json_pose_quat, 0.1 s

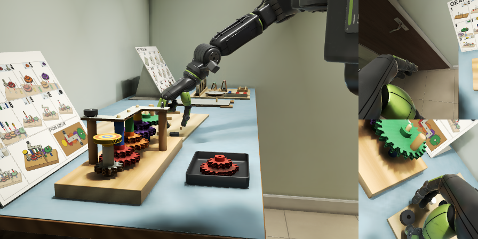R 289 -522 874, 0 0 -100, 100 -9 0, 37, tips 15 21 124, 24 72 125, 6 73 125, -10 40 66, -22 39 59. L 424 -45 1272, 0 0 -100, -100 0 0, 96, tips 15 12 123, 21 -106 124, 4 -106 125, -13 -107 122, -28 -104 102. Base. Camera 665 493 1108, -35 -91 -20, -93 36 0
{"right": {"position": [0.289, -0.522, 0.874], "rotation": [0.001, 0.737, 0.676, 0.000], "gripper": 0.037, "thumb": [0.015, 0.021, 0.124], "index": [0.024, 0.072, 0.125], "middle": [0.006, 0.073, 0.125], "ring": [-0.010, 0.040, 0.066], "little": [-0.022, 0.039, 0.059]}, "left": {"position": [0.424, -0.045, 1.272], "rotation": [0.000, -0.707, 0.707, 0.001], "gripper": 0.096, "thumb": [0.015, 0.012, 0.123], "index": [0.021, -0.106, 0.124], "middle": [0.004, -0.106, 0.125], "ring": [-0.013, -0.107, 0.122], "little": [-0.028, -0.104, 0.102]}, "base": [0.000, 0.000, 0.000]}

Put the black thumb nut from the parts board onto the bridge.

{"right": {"position": [0.289, -0.523, 0.864], "thumb": [0.014, 0.021, 0.124], "index": [0.024, 0.073, 0.125], "middle": [0.006, 0.074, 0.125], "ring": [-0.010, 0.040, 0.065]}}
